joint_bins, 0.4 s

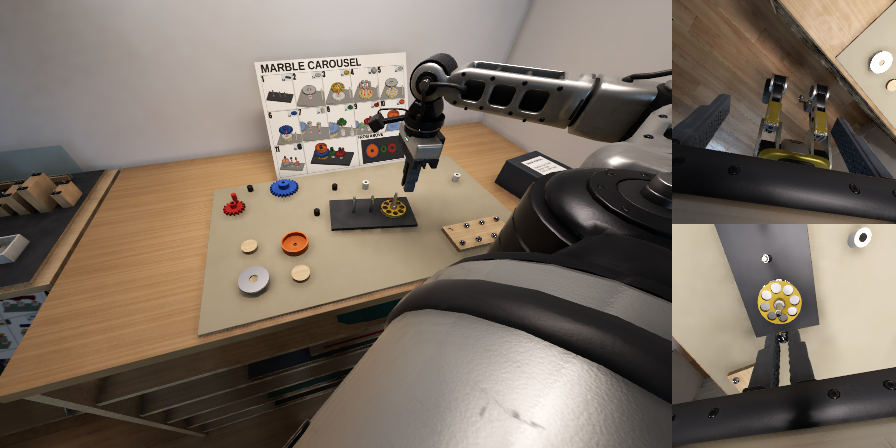R joints 88 102 -89 111 -90 90 -39, 295 -490 898, -1 -1 -100, 75 -66 0, 11. L joints 121 40 -81 113 125 -105 81, 317 128 1114, 0 0 -100, 0 -100 0, 110. Torso joints 355. Base. Head -46 46. Camera 97 -58 1229, 49 -50 -72, -72 -70 0

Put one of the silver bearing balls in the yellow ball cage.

123 128 123 127 126 119 128 0 128 128 128 128 128 128 128 255 128 128 128 128 128 128
